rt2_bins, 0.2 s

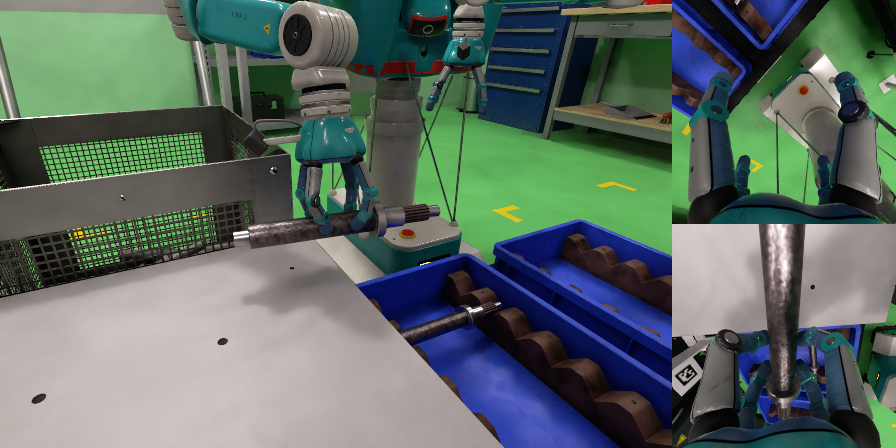R 542 -457 530, 23 1 -97, -55 83 -12, 37, tips 0 -27 122, 24 0 122, 0 24 122, -26 0 122. L 287 -42 610, 0 0 -100, 0 -100 0, 126, tips 0 73 123, 73 0 123, 0 -73 123, -73 0 123. Camera 936 -657 745, -80 40 -45, 44 90 1

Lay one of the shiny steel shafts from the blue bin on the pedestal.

0 135 92 128 129 122 123 209 128 128 128 128 127 128 128 128 127 128 127 128 128 128 128 128 128 128 0 128 128 128 128 128 128 128 128 128 128 128 128
